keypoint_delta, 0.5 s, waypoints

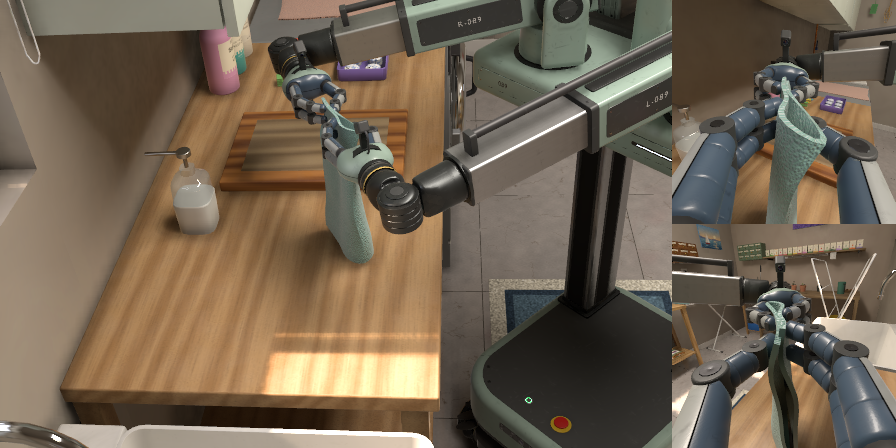R -88 784 1293, 33 -3 -94, -94 -2 -33, 2, tips 0 -12 147, 12 8 148, -12 8 148. L -63 784 1231, -36 0 93, 93 1 36, 3, tips 0 12 146, 12 -7 148, -12 -8 147. Camera 1051, -6 62 78, 100 9 0

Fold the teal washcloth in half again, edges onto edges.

R533520512498501500507499503t500513494i500489495m500490496 L533520512498503500507500504t500488495i500509496m500509496
